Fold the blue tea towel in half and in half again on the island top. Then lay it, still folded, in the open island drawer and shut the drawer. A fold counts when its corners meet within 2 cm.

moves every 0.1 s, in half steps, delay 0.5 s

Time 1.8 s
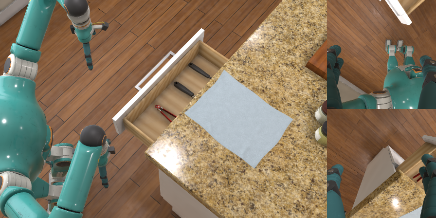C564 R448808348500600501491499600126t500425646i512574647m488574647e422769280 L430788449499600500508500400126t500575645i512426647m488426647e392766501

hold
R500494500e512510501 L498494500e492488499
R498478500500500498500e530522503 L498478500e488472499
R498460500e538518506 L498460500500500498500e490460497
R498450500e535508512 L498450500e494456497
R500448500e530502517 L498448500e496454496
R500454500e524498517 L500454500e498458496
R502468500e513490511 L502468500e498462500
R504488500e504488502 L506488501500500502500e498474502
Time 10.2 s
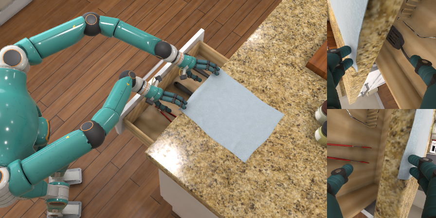C564 R508854422580555475552417483094t500443645i512550648m488556647e436801369 L542856461580558485443582512097t500558646i512442646m488444647e425804487

Rm500504499 Li500497500
R500500500m500503499
Rm500502500 Li500498499
hold
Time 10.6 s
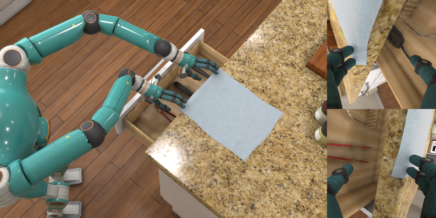C564 R508852422579556475553417483093t500443645i512554647m488551647e436799369 L541854462580559485443581512094t500558646i512447647m488446647e425802488

hold
R513500493t500505500i500496500m500495500 L515498493t500495500i500504500m500502499
R525498489t500506500 L529496489i500505500m500503499
R532498485t500505500i500495500m500495500 L535496488t500495500i500506500m500504500
R531498487i500495500m500495500 L535498490i500505500m500505500
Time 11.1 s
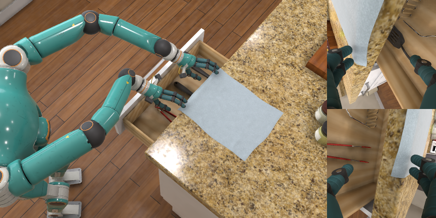C564 R508852422579556475553417483096t500443645i512556647m488556647e436799369 L541854462580559485443581512096t500558646i512444647m488444647e425802488

R531496487i500495500m500495500 L525498493i500505500m500505500
R527496489t500501500i500495500m500495500 L513498495t500498500i500505500m500505500
R517498492t500503500i500495500m500495500 Lt500497500i500505500m500505500
Rt500504500i500495500m500495500 L500500500t500497500i500505500m500505500
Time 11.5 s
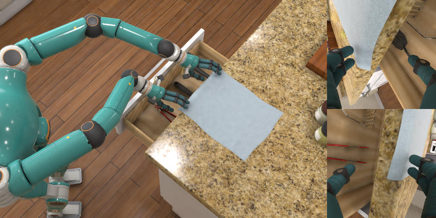C564 R511851420579556475553417483088t500447645i512553647m488553647e436800369 L545853460579559485442581512090t500554646i512447646m488446646e427803485

Rt500504500i500495500m500495500 Lt500497500i500505500m500505500
Rt500504500i500495500m500495500 Lt500496500i500505500m500505500
Rt500503500i500495500m500495500 Lt500496500i500505500m500505500
Rt500504500i500495500m500495500 Lt500496500i500505500m500505500
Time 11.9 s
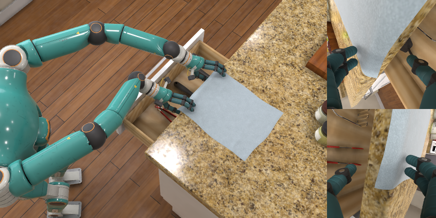C564 R518851418579556475553417483081t500449645i512547647m488547647e436801368 L550853459579559484442581512082t500551646i512453646m488452647e431806478

Rt500504500i500495500m500495500 Lt500496500i500505500m500505500
Rt500505500i500495500m500495500 Lt500495500i500505500m500505500
Rt500505500i500495500m500495500 Lt500495500i500505500m500505500
Rt500505500i500495500m500495500 Lt500495500i500505500m500505500
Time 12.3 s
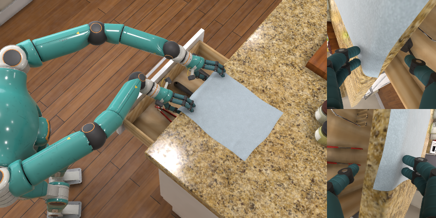C564 R518851418579556475553417483071t500453645i512542647m488542647e437801368 L550853459579559484443581512073t500547646i512458646m488457647e431806478

Rt500505500i500495500m500495500 Lt500495500i500501500m500505500
Rt500505500m500499500 Lt500495500
Rt500505500i500495500 Lt500495500m500501500
Rt500505500 Lt500495500m500501500
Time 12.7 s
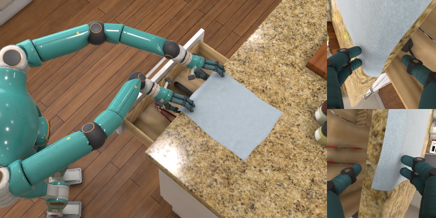C564 R518850417579556475553417483064t500458645i512540647m488540647e437801368 L550853459580558484443581512066t500542646i512460647m488459647e431805478

Rt500505500m500499500 Lt500495500i500501500m500501500
Rt500505500i500499500m500499500 Lt500495500i500501500m500501500
Rt500505500 Lt500495500i500501500m500501500
Rt500505500 Lt500495500i500501500m500501500
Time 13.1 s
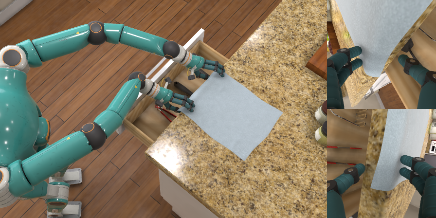C564 R518850417579555475553417483058t500464645i512539647m488539647e437801368 L550853459580558484443581512060t500536646i512460647m488459647e431805478

Rt500505500i500499500m500499500 Lt500495500i500501500m500501500
Rt500505500m500499500 Lt500495500m500501500
Rt500502500i500497500m500498500 Lt500495500i500501500m500501500
Rt500505498i500494499m500494499 Lt500495500m500501500
